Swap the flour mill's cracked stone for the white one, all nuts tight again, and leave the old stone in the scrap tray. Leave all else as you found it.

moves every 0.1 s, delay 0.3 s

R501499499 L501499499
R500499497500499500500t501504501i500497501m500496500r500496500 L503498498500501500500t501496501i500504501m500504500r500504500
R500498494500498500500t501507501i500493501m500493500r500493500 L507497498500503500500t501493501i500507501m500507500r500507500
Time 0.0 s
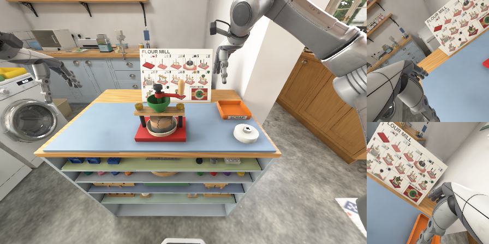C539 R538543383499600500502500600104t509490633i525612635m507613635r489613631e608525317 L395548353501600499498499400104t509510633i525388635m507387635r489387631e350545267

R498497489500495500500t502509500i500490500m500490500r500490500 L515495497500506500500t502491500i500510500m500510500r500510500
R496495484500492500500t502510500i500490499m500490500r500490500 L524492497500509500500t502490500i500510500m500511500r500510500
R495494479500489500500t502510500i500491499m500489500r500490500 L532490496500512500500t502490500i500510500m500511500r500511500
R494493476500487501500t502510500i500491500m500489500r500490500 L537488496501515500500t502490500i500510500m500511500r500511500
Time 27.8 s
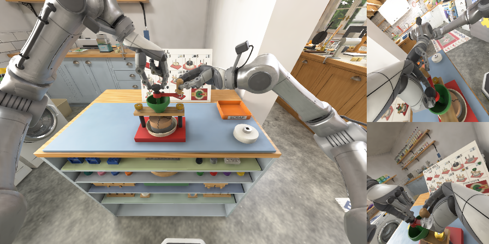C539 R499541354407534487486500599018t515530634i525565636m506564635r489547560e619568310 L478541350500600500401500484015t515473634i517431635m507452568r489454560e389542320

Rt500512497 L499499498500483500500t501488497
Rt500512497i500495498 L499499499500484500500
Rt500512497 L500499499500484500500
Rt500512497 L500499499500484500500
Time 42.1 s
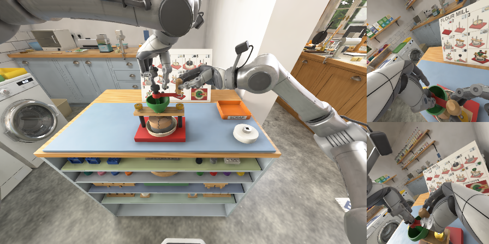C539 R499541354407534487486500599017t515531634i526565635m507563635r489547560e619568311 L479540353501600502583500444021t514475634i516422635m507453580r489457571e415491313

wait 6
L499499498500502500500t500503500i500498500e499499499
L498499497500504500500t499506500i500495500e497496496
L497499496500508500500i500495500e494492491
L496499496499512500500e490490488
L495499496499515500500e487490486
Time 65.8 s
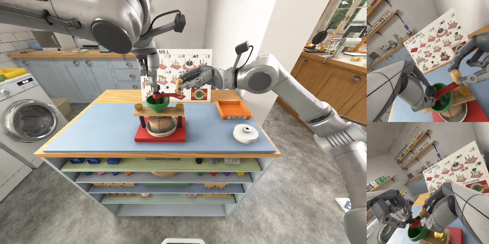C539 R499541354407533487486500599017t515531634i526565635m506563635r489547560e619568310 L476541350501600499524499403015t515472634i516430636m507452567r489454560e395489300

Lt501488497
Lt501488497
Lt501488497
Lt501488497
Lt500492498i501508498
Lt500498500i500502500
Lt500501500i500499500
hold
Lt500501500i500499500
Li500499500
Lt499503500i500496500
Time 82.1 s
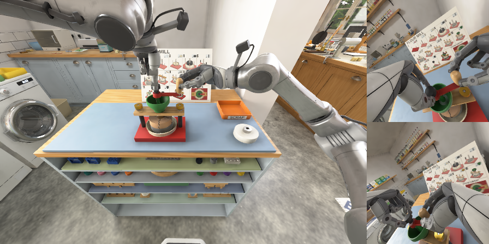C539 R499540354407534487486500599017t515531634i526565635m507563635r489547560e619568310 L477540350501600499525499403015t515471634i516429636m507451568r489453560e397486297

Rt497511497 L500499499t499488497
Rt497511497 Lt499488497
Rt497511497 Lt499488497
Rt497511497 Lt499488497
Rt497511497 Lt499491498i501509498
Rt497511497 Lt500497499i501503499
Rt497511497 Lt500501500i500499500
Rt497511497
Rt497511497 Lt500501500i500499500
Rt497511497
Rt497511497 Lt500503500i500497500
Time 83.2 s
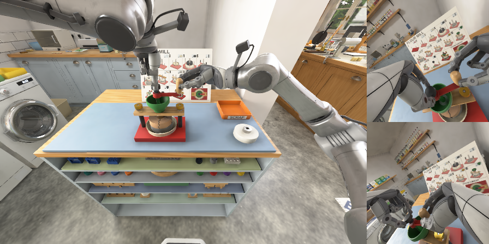C539 R499540354407534487486500599017t515531634i526565635m507563635r489547560e619568310 L477540350501600499525499403017t515473634i516427636m507451568r489453560e397486297

Rt497511497 Lt499505500i500495500m500501504r500501503
Rt497511497 Lt499504500m500502507r500503506
Rt497511497 Lt500501500m500502508r500503507
Rt497511497 L499499498500501500500m499500507r500502507
Rt497511497 L499499498500506500500m499500505
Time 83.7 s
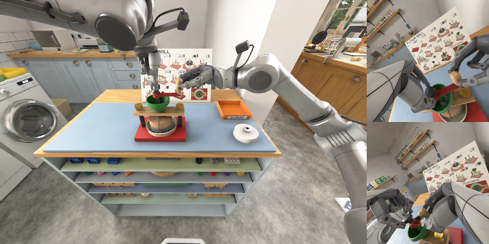C539 R499540354407534487486500599017t515531634i526565635m507563635r489547560e619568311 L477540350501600499525499403023t514476634i516423636m507452570r489454562e397486297

Rt497511497 L499498499500514500500r500500503
Rt497511497 L499498499500527500500m500500502
Rt497511497 L498499499500539500500
Rt496511497 L499500499500545499500e468524492
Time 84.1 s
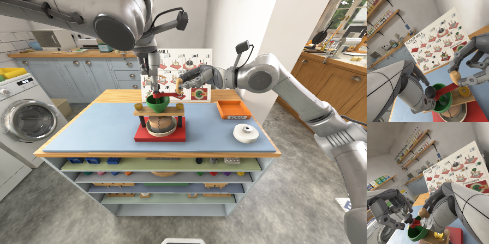C539 R499540354407534487486500599017t515531634i526565635m507563635r489547560e619568311 L477540350500600499519499402023t514476634i516421636m506453578r489457570e394487297

Rt496511497 L499500499500546499500
Rt496511497i500495499 L499499499500546499500
Rt496511497 L499499499500546499500
Rt496511497m500495498 L500499499499546499500
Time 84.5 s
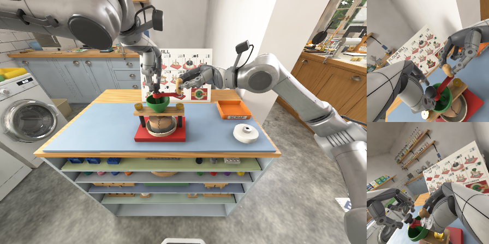C539 R499540354407534487486500599017t515531634i526565635m507563635r489547560e620568311 L477540350499600499465499406023t514476634i516421636m507453579r489456571e383496294

Rt496511497 L500499499499547499500
Rt496511497 L501500499499547499500
Rt496511497 L500500499499546499500e513519526
Rt496511497 L501500499499546499500
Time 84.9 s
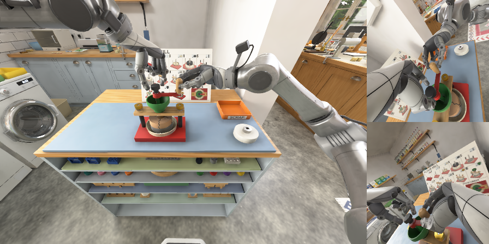C539 R499540354407534487486500599017t515531634i526565636m507563635r489547560e620568311 L477540350498600499415498447023t514476634i516421636m507453580r489456571e379504297

Rt496511497 L501499499499547500500
Rt496511497 L501500499499547500500e532517535
Rt496511497 L501500499499545500500
Rt496511497 L501500498499534500500
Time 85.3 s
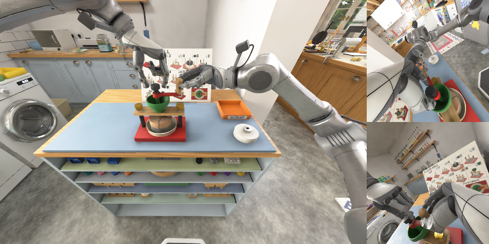C539 R499540354407534487486500599017t515531634i526565636m507563635r489547560e619568311 L477540350499600500400499510023t514476634i516421636m507453580r489456571e385512308

Rt496511497 L500499498499522501500
Rt497511497 L499499497499511501500
Rt497511497 L500499498
Rt497511497
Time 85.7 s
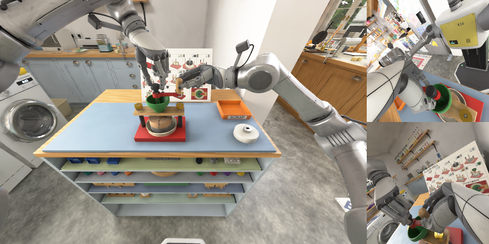C539 R499540354407534487486500599017t515531634i526565636m507563635r489547560e619568310 L477540349500600500420500560023t514476634i516421636m507453580r489456571e395516317

Rt497511497
Rt497511497 Lt500499500i500503500
Rt497511497 Lt501495500i500506500
Rt497511497 Li500506500
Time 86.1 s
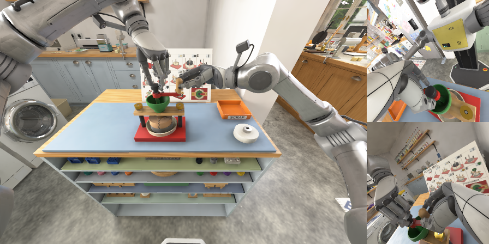C539 R499540354407534487486500599017t515531634i526565636m507563635r489547560e619568310 L477540349499600500424500565023t514476634i516421636m507453580r489456571e396516318

Rt497511497 Lt501496500i500506500
Rt497511497 Lt501496500i500506500
Rt497511497 Lt500501500i500502499
Rt497511497 Lt500496499i500506498
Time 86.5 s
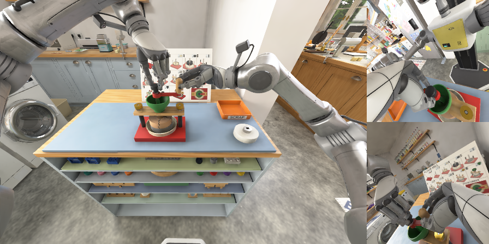C539 R499540354407534487486500599017t515531634i526565636m507563635r489547560e619568310 L477540349499600500424500565016t515472634i516427636m507453580r489456571e396516318

Rt497511497 Lt500492498i501510497m500500497r500500497
Rt497511497 Lt501489498i502511498
Rt497511497 Lt501490498m500500496r500500497
Rt497511497 Lt500490497i501510497m500500497r500500497
Rt497511497 Lt501490498i501511497m500500497r500500497
Rt497511497 Lt501489498m500500497r500500497
Rt497511497 Lt501489497m500500497r500499497
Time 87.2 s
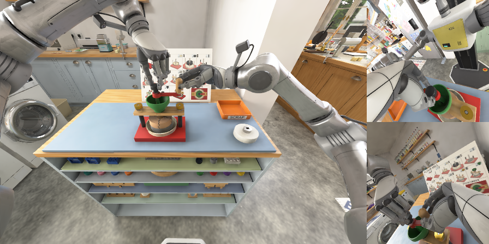C539 R499540354407534487486500599017t515531634i526565636m507563635r489547560e619568310 L477540349499600500424500565014t515471634i517429636m507453576r489456568e396516318

Rt497511497 L499499499501494500500t501489497m500500497r500499497
Rt497511497 L499499499501486500500t501489497m500500497r500499497e490495492
Rt497511497 L499499498500473500500t500489498m500500497r500499498
Rt497511497 L499499498500461500500t500489498m500499498r500499498
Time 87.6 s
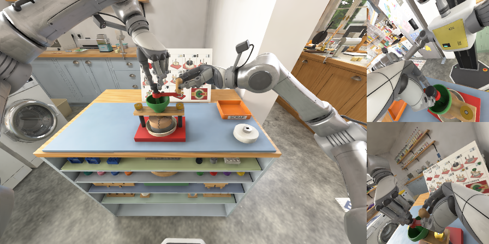C539 R499540354407534487486500599017t515531634i526565636m507563635r489547560e619568310 L477540349499600500424500565014t515471634i516429635m507453572r489456564e396516317

Rt497511497 L498498498500455500500t500489497m500499498r500499499e470485470
Rt497511497 L499498498501454500500t500489497m500498499r500499499
Rt497511497 L500499498501454499500t500489497m500499499
Rt497511497i499494498 L500499498501453499500t500489497
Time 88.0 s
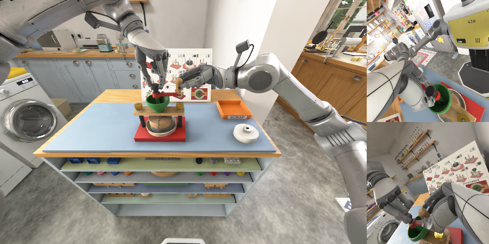C539 R499540354407534487486500599017t515531634i526565636m507563635r489547560e619568310 L477540349498600499404499527014t515471634i516429635m507452569r489454561e386511308

Rt497511497 L499498498501453499500t500489497e490479474
Rt497511497 L499498498501454500500t500489497
Rt497511497 L500498498501454500500t500489497
Rt497511497 L501498499501453500500t500489497
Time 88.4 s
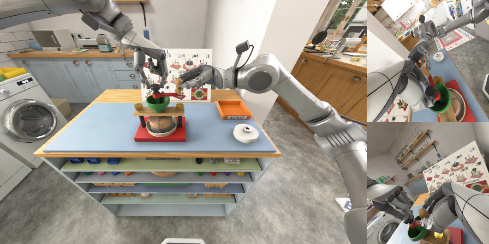C539 R499540354407534487486500599017t515531634i527565636m507563635r489547560e620568310 L477540350499600498407498462015t515471634i516429635m507451568r489454560e379504296

Rt497511497 L501498499501453500500t500489497
Rt497511497 L501497499501453500500t500489497e525476504
Rt497511497 L501497498501454501500t500489497
Rt498511497 L501497498501455501500t500488497
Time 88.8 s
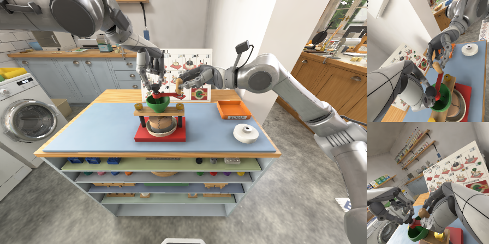C539 R499540354407534487486500599017t515531634i527565635m507563635r489547560e620568310 L477540350500600498450498413015t515471634i516429635m507451568r489454560e382496293

Rt498511497 L500497499501465501500t500488497
Rt498511497 L500497499501478501500t500489497
Rt498511497 L500498499501489501500t500489497
Rt498511497 Lt500489497
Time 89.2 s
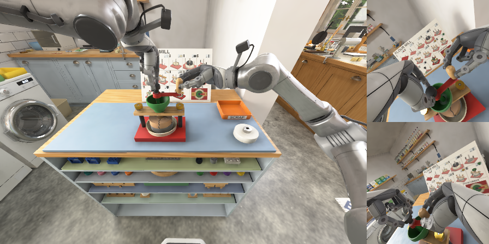C539 R499540354407534487486500599017t515531634i527565635m507563635r489547560e619568310 L476539350502600499511499401015t515471634i516430635m507451567r489454560e393487296

Rt498511497 Lt500489497
Rt498511497 Lt500489497
Rt498511497 Lt500488497
Rt498511497 Lt500488497
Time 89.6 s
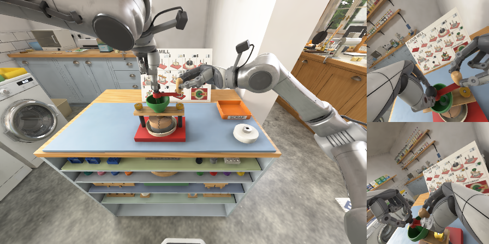C539 R499540354407534487486500599017t515531634i527565635m507563635r489547560e619568310 L476539350501600500525500403015t515471634i516430635m507451567r489454560e396485297

Rt498511497 Lt500489497
Rt498511497 Lt500489497
Rt498511497 Lt500491498i501508498
Rt498511497 Lt500497499i500503499
Rt498511497 Lt500501500i500499500
Rt498511497
Rt498511497 Li500499500
Rt498511497 Lt500501500i500499500
Rt498511497 L499499499t499503500i500497500
Rt498511497 Lt499505500i500495500m500501504r500501503
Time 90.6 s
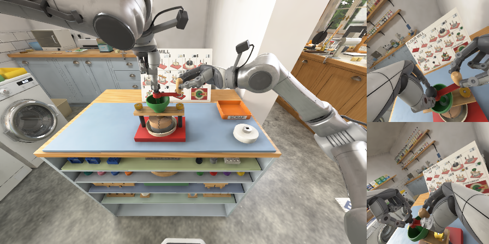C539 R499540354407534487486500599017t515531634i527565635m507563635r489547560e619568311 L476539350501600500525500403018t515473634i516428636m507451567r489454560e396485297

Rt498511497 Li500495500m500502507r500501506
Rt498511497 Lt500501500m500502508r500501507
Rt498511497 L500499498500501500500m500500507r500501506
Rt498511497 L500500498500506500500m500500505r500501505
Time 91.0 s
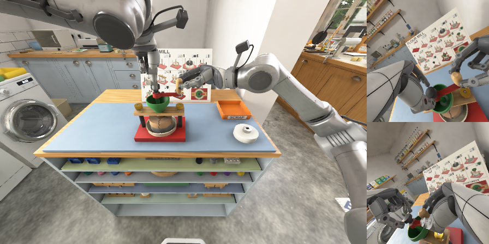C539 R499540354407534487486500599017t515531634i527565635m507563635r489547560e619568311 L476539350501600500525500403024t514477634i516423636m507453571r489455563e396485297

Rt498511497 L499500499500514500500r500501503e489506498
Rt498511497 L499499499500527500500m500500502r500501502
Rt498511497 L499499499500539500500
Rt498511497i498494498 L499500498500545500500
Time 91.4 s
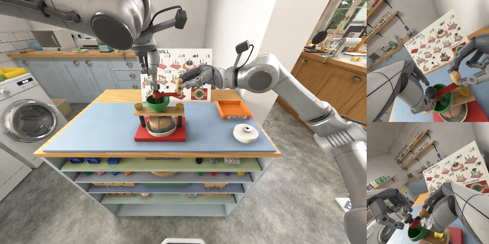C539 R499540354407534487486500599017t515531634i527565635m507563635r489547560e619568311 L476539350500600500516499401023t514477634i516422636m507453579r489456570e394486296

Rt499511497 L499499499500546499500
Rt499511497 L499499499499546499500e479522496
Rt499511497 L499499499499546499500
Rt499511497 L500499499500546499500
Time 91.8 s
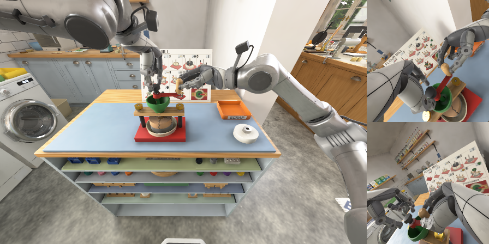C539 R499541354407534487486500599017t515531634i526565635m507563635r489547560e620568310 L477540350499600499458499409023t514477634i516421636m507453580r489457571e383495294

Rt499511497 L500499499500547499500
Rt499511497 L500499499499547499500
Rt499511497 L500499499499546499500e512519527
Rt499511497 L501500499499546499500
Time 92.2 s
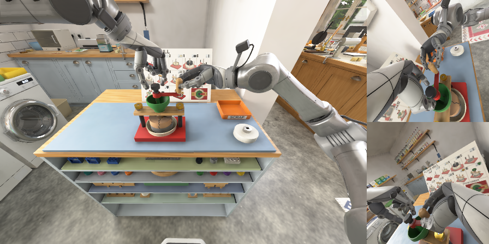C539 R499540354407534487486500599017t515531634i526565635m507563635r489547560e619568311 L477539350498600500411498454023t514477634i516421636m507453580r489457571e379503296

Rt499511497 L501500499499547500500
Rt498511497 L501500499499547500500e532517535
Rt498511497 L501500499499545500500
Rt498511497 L501499498499535500500
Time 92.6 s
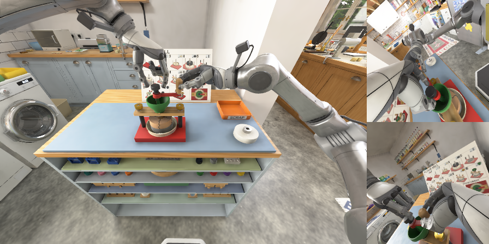C539 R499541354407534487486500599017t515531634i526565635m507563635r489547560e620568310 L477540350499600500402499518023t514477634i516421636m507453580r489457571e385511307

Rt498511497 L500500498499523501500
Rt498511497 L499499498500511501500
Rt498511497
Rt498511497
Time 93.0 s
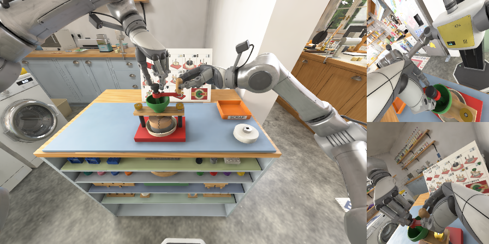C539 R499540354407534487486500599017t515531634i526565635m507563635r489547560e619568310 L477540349500600500422500563023t514477634i516421636m507453580r489457571e395515317

Rt498511497 L500500499
Rt498511497
Rt498511497
Rt498511497 Lt501497500i500504500
Rt498511497 Lt501496500i500505500
